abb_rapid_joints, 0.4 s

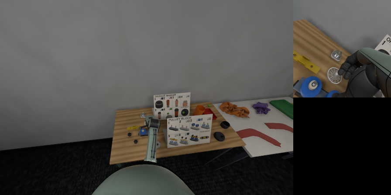R joints 12 5 101 10 -70 -15, 606 -62 136, 1 0 -100, 100 4 1, 48, tips 20 23 149, 31 89 150, 8 90 149, -13 48 79. Torso joints 841. Base. Head -5 43. Camera 112 -7 976, 72 -6 -69, -8 -100 0
MoveAbsJ [12.2,5.0,101.5,9.6,-70.0,-15.0], vmax, fine, tool0;
g_MoveTo 47.7;
Set_thumb [19.7,22.7,148.5];
Set_index [30.5,89.4,149.8];
Set_middle [7.9,89.7,149.4];
Set_ring [-13.4,48.3,79.5];
Set_torso [841.3];
Set_base [0.0,0.0,0.0];
Set_head [-4.6,43.4];

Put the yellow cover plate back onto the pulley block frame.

MoveAbsJ [0.2,9.0,93.9,2.3,-65.9,-3.4], vmax, fine, tool0;
g_MoveTo 49.8;
Set_thumb [19.8,21.8,148.5];
Set_index [30.5,89.8,149.8];
Set_middle [7.9,90.3,149.4];
Set_ring [-13.4,48.9,79.1];
Set_base [-0.1,0.0,0.0];
